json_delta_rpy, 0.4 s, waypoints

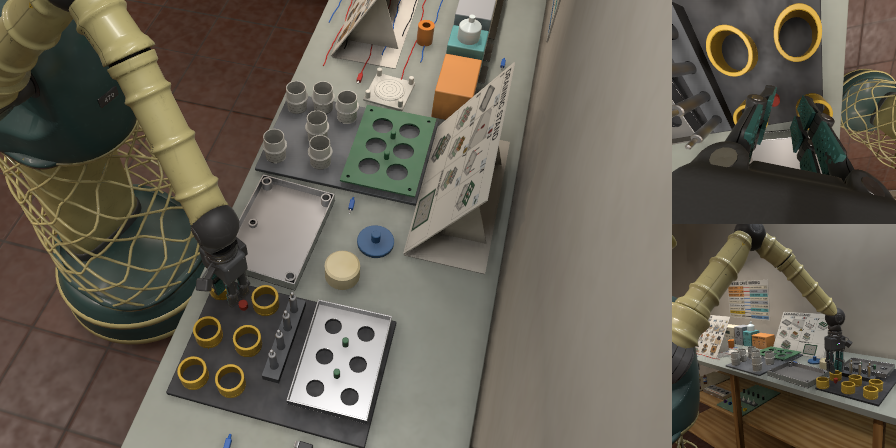R 749 -219 97, 0 0 -100, -99 15 0, 32. Camera 1346 -692 1354, -33 48 -82, 83 56 -1

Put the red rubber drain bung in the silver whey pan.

{"arm": {"position": {"x": 9.5, "y": -5.0, "z": -32.5}, "rotation": {"roll": 0.4, "pitch": -0.2, "yaw": -21.6}}}
